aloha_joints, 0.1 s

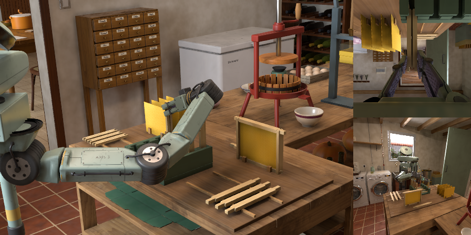R joints -4 81 -61 68 -53 81 121, 599 512 1017, -62 67 -42, -74 -68 1, 23. Torso joints 613. Base. Camera 782 -1308 1583, -8 95 -31, 100 7 -5
[-0.067, 1.414, -1.065, 1.194, -0.919, 1.406, 2.116, 0.19, 0.613, 0.000, 0.000, 0.000]

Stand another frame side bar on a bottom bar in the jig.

[-0.059, 1.384, -1.082, 1.208, -0.930, 1.394, 2.097, 0.00, 0.613, 0.000, 0.000, 0.000]
